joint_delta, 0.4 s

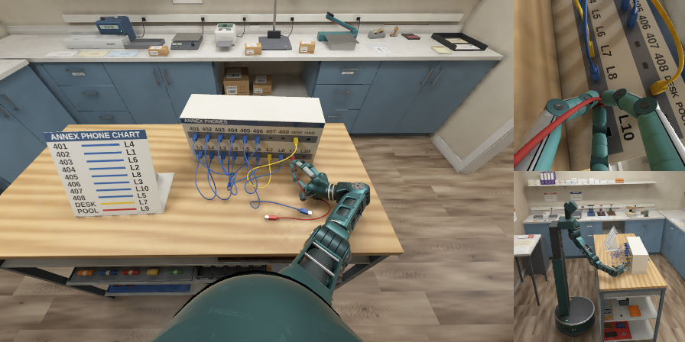R joints 40 42 42 64 -102 -57, 623 -148 62, 78 62 11, 34 -56 75, 8, tips 0 -9 154, 10 6 152, -14 8 153. Torso joints 649. Base. Head 0 50. Camera 106 0 639, 64 0 -77, 0 -100 0

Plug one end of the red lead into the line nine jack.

R499501499500502500492t500505495i487493493m502499500 B500500500
